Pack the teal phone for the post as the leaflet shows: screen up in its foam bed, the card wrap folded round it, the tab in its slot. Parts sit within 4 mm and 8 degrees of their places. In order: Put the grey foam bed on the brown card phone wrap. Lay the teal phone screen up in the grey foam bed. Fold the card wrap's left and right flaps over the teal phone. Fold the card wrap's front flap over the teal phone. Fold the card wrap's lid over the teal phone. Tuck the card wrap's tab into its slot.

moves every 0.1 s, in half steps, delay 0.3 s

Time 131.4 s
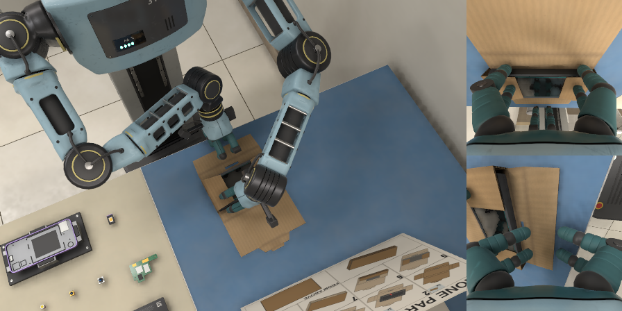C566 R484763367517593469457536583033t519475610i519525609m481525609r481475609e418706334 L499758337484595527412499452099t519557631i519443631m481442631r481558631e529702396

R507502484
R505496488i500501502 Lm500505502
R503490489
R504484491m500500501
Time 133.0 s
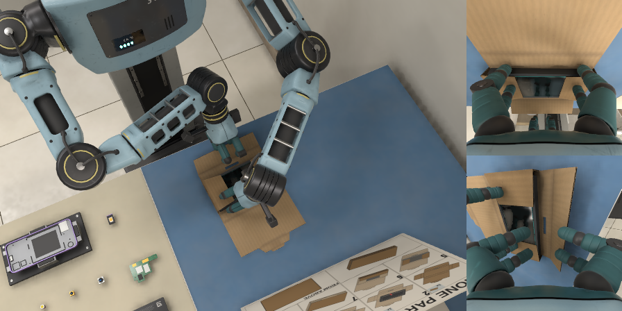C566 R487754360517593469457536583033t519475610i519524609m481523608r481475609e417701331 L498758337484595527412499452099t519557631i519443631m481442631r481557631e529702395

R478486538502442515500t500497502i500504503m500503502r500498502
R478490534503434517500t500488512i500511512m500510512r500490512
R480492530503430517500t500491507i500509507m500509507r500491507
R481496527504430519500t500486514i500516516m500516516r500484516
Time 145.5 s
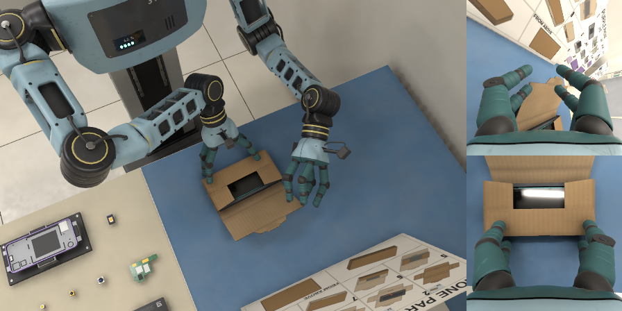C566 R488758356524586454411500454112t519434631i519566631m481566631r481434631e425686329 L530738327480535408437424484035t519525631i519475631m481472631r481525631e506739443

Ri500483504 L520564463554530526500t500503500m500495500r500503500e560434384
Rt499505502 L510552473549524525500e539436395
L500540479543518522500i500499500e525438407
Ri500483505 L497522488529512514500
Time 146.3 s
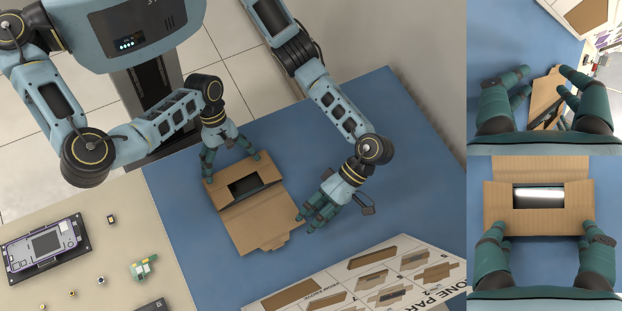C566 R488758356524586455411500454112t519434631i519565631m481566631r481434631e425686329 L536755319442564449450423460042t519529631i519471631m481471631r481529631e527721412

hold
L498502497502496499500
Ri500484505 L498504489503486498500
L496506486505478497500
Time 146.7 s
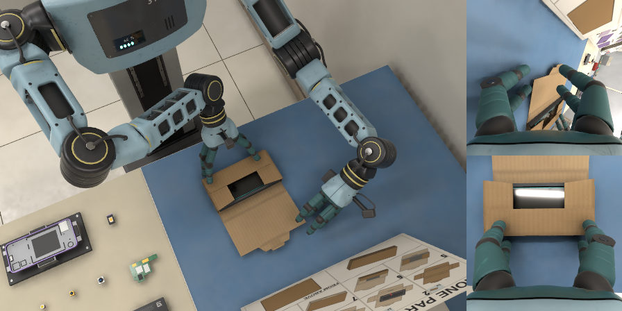C566 R488758356524586454411500453112t519434631i519566631m481566631r481434631e425686329 L536755319442565451451424458042t519529631i519471631m481471631r481529631e528720411

L493504488506472494500
L491500492503476494500
Rt499504502 L492492498499484494500
Ri500485504 L492480502490494494500
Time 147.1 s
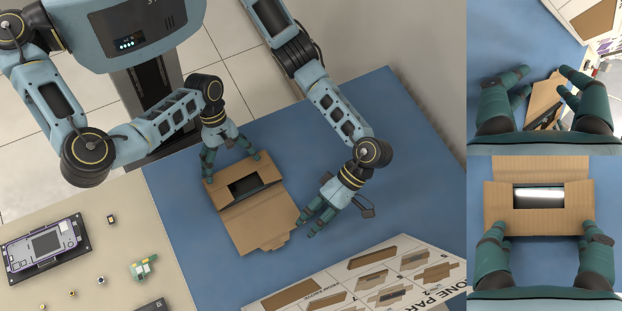C566 R488758356524586454411500454112t518434631i519566631m481566631r481434631e425686329 L536756317447566448454425452042t519529631i519471631m481471631r481529631e527721412

L493468508481498490500
L490454515473500485500
L486444524466500481500m500502500
Rt499504501 L480436533459502477500m500503500e475538570
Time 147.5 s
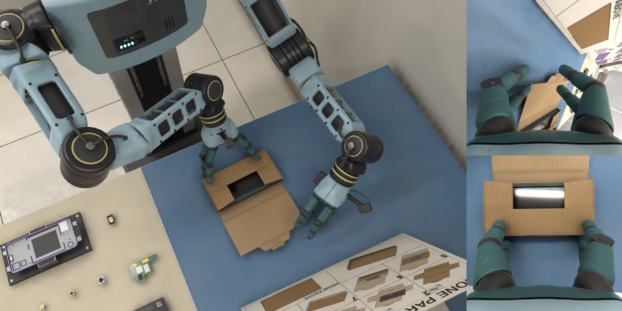C566 R488758356524586454411500454112t519434632i519565631m481566631r481434631e425686329 L535754317454567442455426450042t519529631i519471631m481469631r481529631e525725416

L474432543454502476500e465540580
Ri500486504 L472434551451502475500m500502500
L468440557451500475500m500500501
L472454551458500480500m500499500
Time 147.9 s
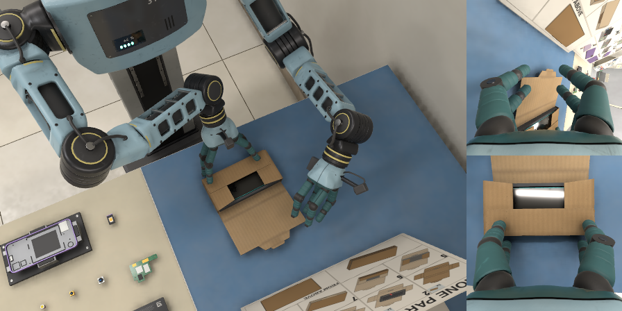C566 R488758356524586454411500453112t519434632i519565631m481566631r481434631e425686329 L532744321462559429446423465042t519529631i519471631m481470631r481529631e523730425

L482472536472502488500
Rt498504501 L498490517491504496500
L517506502508506507500
L532530484528508516500
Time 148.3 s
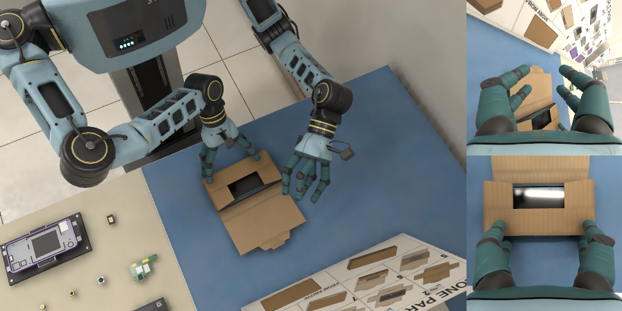C566 R488758356524586454411500453112t519434631i519565631m481566631r481434631e425686329 L528734329470543415435425486042t519529631i519471631m481471631r481529631e516736441

Ri500487504 L542556460545512525500e555466415
L540574445553516527500e558452388
L533580444555520528500e552442378
Rt499503501 L521574456551520524500e540436385
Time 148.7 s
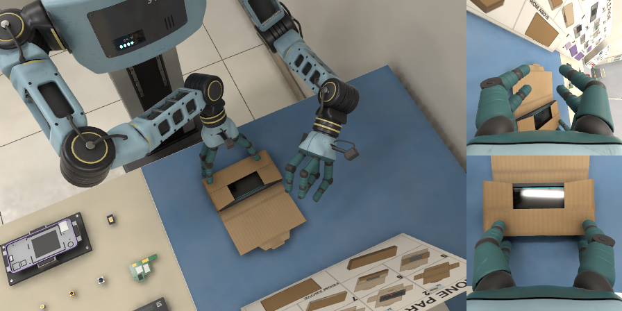C566 R488758356524586454411500454112t518434631i519565631m481566631r481434631e425686329 L530737329464547419438423483042t519529631i519471631m481470631r481529631e518735441

L512564468544516521500
L502544480534510515500
L498524489
hold
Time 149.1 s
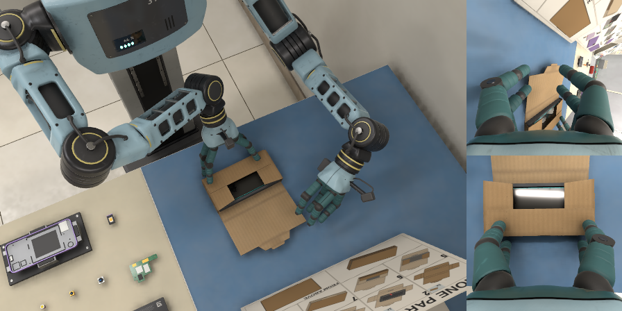C566 R488758356524586454411500454112t518434631i519566631m481566631r481434631e425686329 L536751321447561442448422466042t519529631i519471631m481470631r481529631e527726421

L499502498502500499500
hold
Ri500488504
L498500501
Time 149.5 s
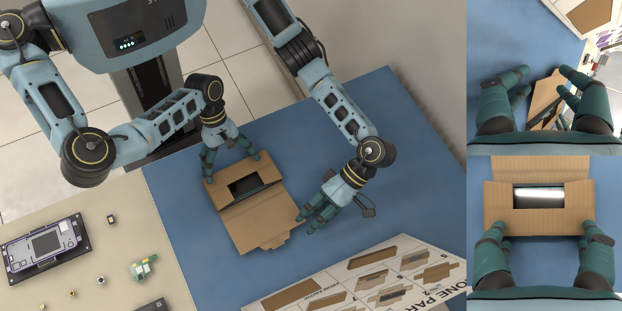C566 R488758356524586454411500454112t519434631i519566631m481566631r481434631e425686329 L536755319442564451451423458042t519529631i519471631m481470631r481529631e529720412

Rt498503502 L497500499
L496504493500504500500
L492506486500508500500
L486506483500510500500
L482502485500510500500
L478498490500510500500
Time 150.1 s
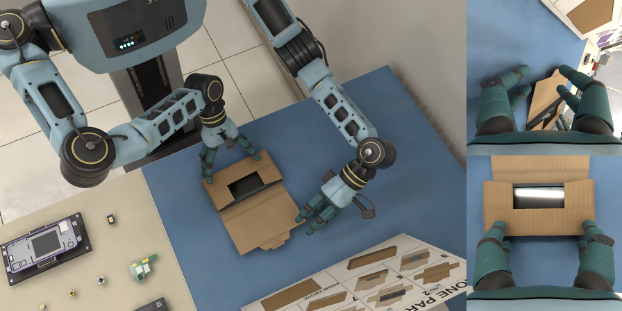C566 R488758356524586454411500454112t519434632i519565631m481566631r481434631e425686329 L535755318441564451450424459042t519529631i519471631m481470631r481529631e529719411

L476492495500512500500
R498512501502498499500t499502500i500489503 L478484499500510500500
L483474503500510500500
L484462509500510500500m500501500
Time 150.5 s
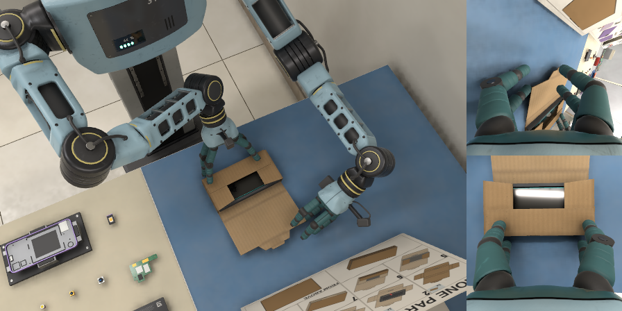C566 R488758356524586454411500454112t518434632i519565631m481566631r481434631e425686329 L532756316438564455448423462042t519529631i519471631m481470631r481529631e528716407

L484448516498512501500
L480436525498512504500
R497510502 L476432535499512505500
L475434544e502520527
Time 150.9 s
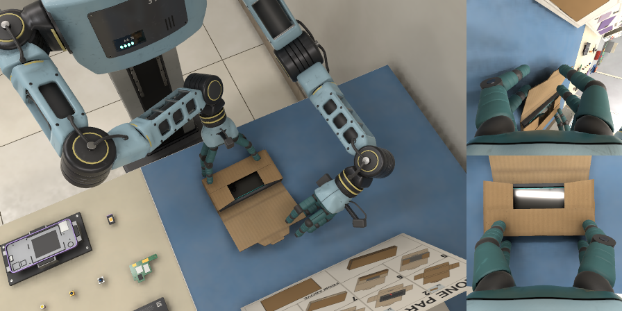C566 R488758356524585454411500453112t519434631i519566631m481566631r481434631e425686329 L529751317435564459446423466042t519529631i519471631m481470631r481529631e528716406

Ri500490504 L470440552499506503500m500502500
R497510502502498499500 L467448558m500503500
L463458563502502499500t500501500i500499500m500502500r500501500
L459472565506498494500
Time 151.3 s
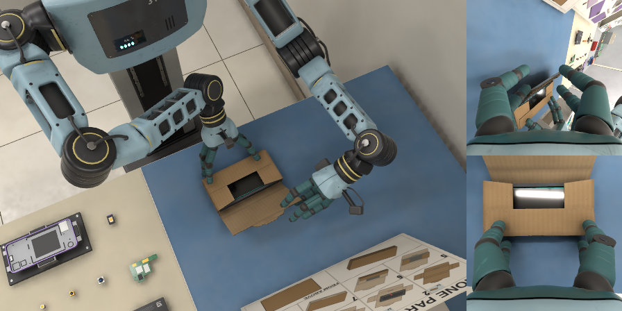C566 R488758356524585454412500453112t519434631i519565631m481566631r481434631e425686329 L526740323432563462445422470042t519529631i519471631m481469631r481529631e530718410

Rt498502501 L457482562509492488500t500505500i500495500m500497500r500505500
L456492555516484479500i500495500m500496500
L455500547522474471500t500505500i500494500m500494500r500506500
Ri500491503 L456508532531464461500t500508500i500491500m500489499r500509500e517496525
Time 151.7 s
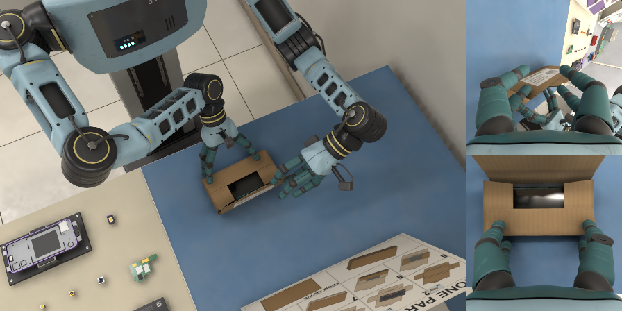C566 R488758356524585453412500453112t519434631i519565632m481566631r481434631e425686330 L520733333434565462443424468044t519530631i519470631m481470631r481530631e529724419

R497508499502498499500t498502501 L458516520540456456500t500505500i500494500m500491499r500506500e528478500
L463524508546452452500t500512500i500488500m500483499r500512500e538458469
Ri500491502 L468532500552450454500t500505500i500494500m500489499r500506500e538444441
L476540495557450455500t500512500i500487500m500481499r500513500e533430417
